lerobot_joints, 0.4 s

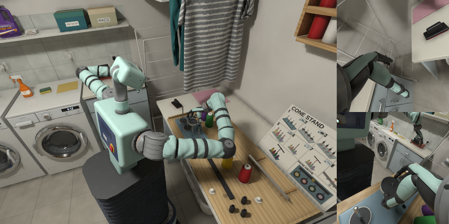R joints 71 51 -46 96 155 -108 6, 408 -101 153, -42 -6 -90, -13 99 0, 32, tips 14 9 93, 13 69 92, 5 38 54. L joints 99 126 -96 134 88 -65 77, 382 441 159, 0 0 -100, -94 -34 0, 81, tips 13 10 103, 18 -89 104, 3 -90 105. Torso joints 230. Base. Camera -172 -702 861, 45 66 -60, 80 -60 -6
{"right_j1.pos": 71.1, "right_j2.pos": 50.6, "right_j3.pos": -45.9, "right_j4.pos": 96.4, "right_j5.pos": 154.9, "right_j6.pos": -108.0, "right_j7.pos": 6.1, "right_grip.pos": 40, "right_thumb_x.pos": 14.2, "right_thumb_y.pos": 8.5, "right_thumb_z.pos": 92.9, "right_index_x.pos": 12.6, "right_index_y.pos": 69.2, "right_index_z.pos": 92.2, "right_middle_x.pos": 5.4, "right_middle_y.pos": 38.0, "right_middle_z.pos": 53.7, "left_j1.pos": 98.8, "left_j2.pos": 125.7, "left_j3.pos": -95.8, "left_j4.pos": 134.2, "left_j5.pos": 87.7, "left_j6.pos": -65.5, "left_j7.pos": 77.0, "left_grip.pos": 100, "left_thumb_x.pos": 12.7, "left_thumb_y.pos": 10.4, "left_thumb_z.pos": 103.3, "left_index_x.pos": 17.8, "left_index_y.pos": -89.0, "left_index_z.pos": 104.3, "left_middle_x.pos": 3.4, "left_middle_y.pos": -89.5, "left_middle_z.pos": 105.2, "t1.pos": 229.9, "forward.pos": 0.0, "left.pos": 0.0, "turn_left.pos": 0.0}

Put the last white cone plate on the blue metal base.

{"right_j1.pos": 65.7, "right_j2.pos": 48.6, "right_j3.pos": -46.3, "right_j4.pos": 95.9, "right_j5.pos": 149.1, "right_j6.pos": -106.0, "right_j7.pos": 1.9, "right_grip.pos": 22, "right_thumb_x.pos": 14.1, "right_thumb_y.pos": 25.4, "right_thumb_z.pos": 88.7, "right_index_x.pos": 14.9, "right_index_y.pos": 53.2, "right_index_z.pos": 87.2, "right_middle_x.pos": 5.4, "right_middle_y.pos": 38.0, "right_middle_z.pos": 53.6, "left_j1.pos": 98.8, "left_j2.pos": 125.7, "left_j3.pos": -95.8, "left_j4.pos": 134.2, "left_j5.pos": 87.7, "left_j6.pos": -65.5, "left_j7.pos": 77.0, "left_grip.pos": 100, "left_thumb_x.pos": 12.7, "left_thumb_y.pos": 10.3, "left_thumb_z.pos": 103.3, "left_index_x.pos": 17.8, "left_index_y.pos": -89.0, "left_index_z.pos": 104.3, "left_middle_x.pos": 3.4, "left_middle_y.pos": -89.5, "left_middle_z.pos": 105.3, "t1.pos": 229.9, "forward.pos": 0.0, "left.pos": 0.0, "turn_left.pos": 0.0}
